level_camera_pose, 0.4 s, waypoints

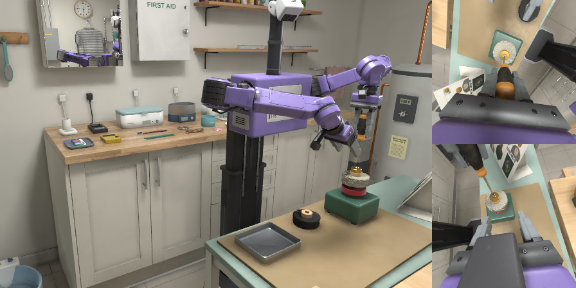R 461 349 1133, 59 71 40, 56 0 -83, 60. L 545 294 1233, 2 100 0, -71 1 70, 30. Base. Camera 657, 1 29 96, 100 -2 0
R615587533559571540556500417060 L636573558502600500429501570030 B500500500

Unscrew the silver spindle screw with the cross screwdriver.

L636573558501600499454501589021
